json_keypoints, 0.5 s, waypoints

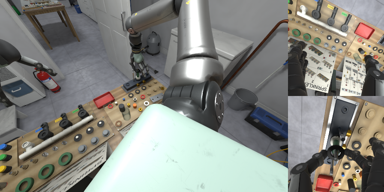R 479 -574 122, 0 0 -100, -100 0 0, 34, tips 0 -27 145, 23 78 145, 0 25 146, -23 79 145. L 557 -67 363, 0 0 -100, 0 -100 0, 126, tips 0 76 145, 23 -74 147, 0 -74 147, -23 -74 147. Camera 96 -67 620, 33 -52 -79, -84 -54 0
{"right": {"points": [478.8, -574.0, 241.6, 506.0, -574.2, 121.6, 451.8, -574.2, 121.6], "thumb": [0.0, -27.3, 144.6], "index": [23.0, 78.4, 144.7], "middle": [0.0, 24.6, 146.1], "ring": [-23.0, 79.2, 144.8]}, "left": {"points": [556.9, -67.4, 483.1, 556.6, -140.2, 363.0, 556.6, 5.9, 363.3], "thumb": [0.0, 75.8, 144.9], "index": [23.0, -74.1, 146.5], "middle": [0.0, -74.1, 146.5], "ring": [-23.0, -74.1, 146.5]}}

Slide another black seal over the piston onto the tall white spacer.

{"right": {"points": [477.4, -574.7, 213.1, 497.0, -574.3, 93.0, 457.4, -574.3, 93.1], "thumb": [0.0, -19.6, 142.7], "index": [23.0, 78.3, 144.7], "middle": [0.0, 14.6, 143.6], "ring": [-23.0, 78.9, 144.9]}, "left": {"points": [556.5, -67.4, 482.7, 556.4, -140.3, 362.6, 556.4, 5.8, 362.8]}}
